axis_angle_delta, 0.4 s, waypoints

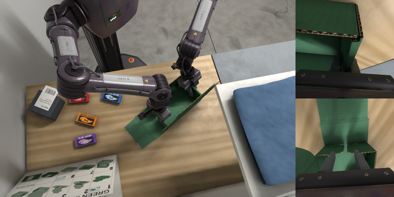R 533 -158 82, 2 0 -100, -100 8 -2, 49. L 573 64 37, 51 -5 -86, 7 100 -1, 17. Base. Camera 679 -381 1054, -23 24 -94, 71 71 1

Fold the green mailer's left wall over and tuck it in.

right position: 0.1 0.0 -0.5; rotation: -0.29 0.94 0.16 0.5; gripper: 4.9
left position: 0.0 0.2 -1.6; rotation: 0.81 0.58 -0.05 1.0; gripper: 0.9
base: 0.0 0.0 0.0
